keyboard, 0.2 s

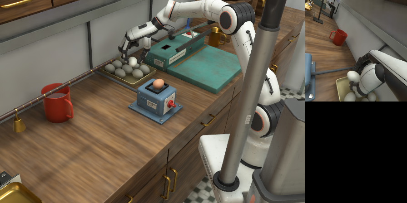R -50 767 1394, -16 99 -3, -98 -17 -14, 37, tips 22 37 176, 34 95 178, 9 96 178, -15 61 79, -31 59 72. Camera 1756, 3 59 81, 100 -6 0

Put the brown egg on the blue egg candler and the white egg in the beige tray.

> a2 f14 w7 x15
